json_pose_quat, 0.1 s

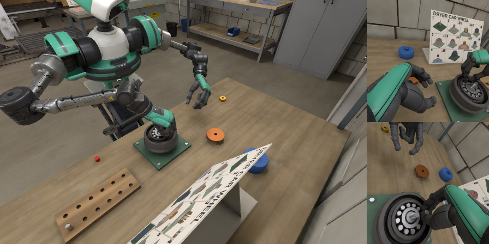R 542 -79 968, 0 0 -100, 65 76 0, 3, tips 15 36 125, 23 54 125, 6 55 126, -10 43 56, -22 42 51. L 510 102 993, 0 -74 -67, -100 0 0, 28, tips 15 -25 124, 24 -68 125, 6 -68 125, -10 -41 66, -22 -40 60. Base. Camera 942 -367 1471, -53 51 -68, 69 72 0
{"right": {"position": [0.542, -0.079, 0.968], "rotation": [0.000, -0.344, -0.939, -0.001], "gripper": 0.003, "thumb": [0.015, 0.036, 0.125], "index": [0.023, 0.054, 0.125], "middle": [0.006, 0.055, 0.126], "ring": [-0.010, 0.043, 0.056], "little": [-0.022, 0.042, 0.051]}, "left": {"position": [0.510, 0.102, 0.993], "rotation": [0.288, 0.646, -0.646, 0.288], "gripper": 0.028, "thumb": [0.015, -0.025, 0.124], "index": [0.024, -0.068, 0.125], "middle": [0.006, -0.068, 0.125], "ring": [-0.010, -0.041, 0.066], "little": [-0.022, -0.040, 0.060]}, "base": [0.000, 0.000, 0.000]}

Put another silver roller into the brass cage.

{"right": {"position": [0.542, -0.079, 0.964], "gripper": 0.000, "thumb": [0.014, 0.045, 0.122], "index": [0.022, 0.051, 0.124], "middle": [0.006, 0.050, 0.123], "ring": [-0.010, 0.042, 0.056], "little": [-0.021, 0.042, 0.051]}, "left": {"middle": [0.006, -0.067, 0.125], "ring": [-0.010, -0.040, 0.065]}}
